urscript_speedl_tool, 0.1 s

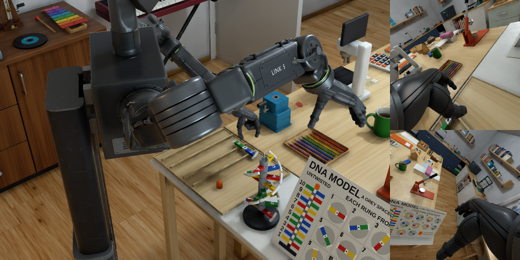R 271 659 937, 0 100 0, 98 0 18, 81, tips 13 -10 103, 18 89 104, 3 89 105, -11 90 102, -24 88 86. L 150 1120 1518, 5 97 -23, -97 -1 -24, 26, tips 12 -13 105, 13 -66 106, 6 -36 62, -8 -33 56, -18 -33 50. Base. Camera 1266, -2 58 81, 100 4 0

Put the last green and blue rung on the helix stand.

speedl(in_tool([0.000, 0.000, 0.000, 0.00, 0.00, 0.00]), a=5) # right
rq_move(0) # right
set_thumb([0.000, 0.000, 0.000]) # right
set_index([0.000, 0.000, 0.000]) # right
set_middle([0.000, 0.000, 0.000]) # right
set_ring([0.000, 0.000, 0.000]) # right
set_little([0.000, 0.000, 0.000]) # right
speedl(in_tool([-0.229, -0.056, 0.135, 0.23, 0.00, -0.79]), a=5) # left
rq_move(174) # left
set_thumb([0.000, 0.000, 0.000]) # left
set_index([0.000, 0.000, 0.000]) # left
set_middle([0.000, 0.000, 0.000]) # left
set_ring([0.000, 0.000, 0.000]) # left
set_little([0.000, 0.000, 0.000]) # left
set_base([0.000, 0.000, 0.00])
